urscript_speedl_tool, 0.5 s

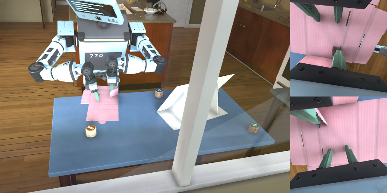R -238 866 1337, 25 97 6, 24 0 -97, 40. L -153 848 1395, 0 100 0, -9 0 100, 0. Base. Camera 882, 4 53 85, 100 -8 0

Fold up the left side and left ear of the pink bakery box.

speedl(in_tool([0.000, 0.000, -0.002, 0.00, 0.00, 0.00]), a=5) # right
rq_move(162) # right
speedl(in_tool([-0.010, -0.019, -0.002, 0.00, 0.00, 0.00]), a=5) # left
rq_move(255) # left
set_base([0.000, 0.000, 0.000])
